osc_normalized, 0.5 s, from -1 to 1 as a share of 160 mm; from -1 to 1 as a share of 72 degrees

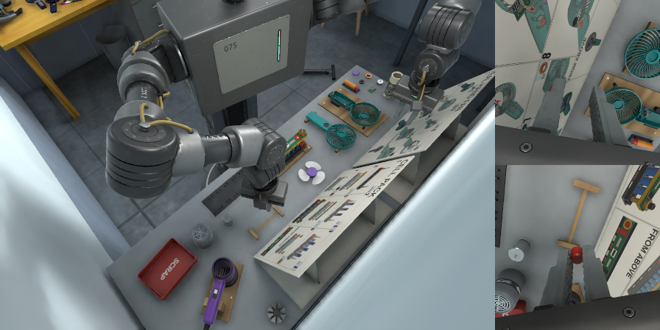R 428 -140 142, 1 0 -100, 71 71 0, 13. L 410 339 202, 0 0 -100, -92 -39 0, 28. Base. Camera 733 -303 924, -49 20 -85, 47 88 -6

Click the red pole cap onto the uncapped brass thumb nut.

[-0.045, 0.114, 0.000, -0.001, 0.002, 0.144, 1.00, 0.000, 0.000, 0.000, 0.000, 0.000, 0.000, 0.50, 0.000, 0.000, 0.000]
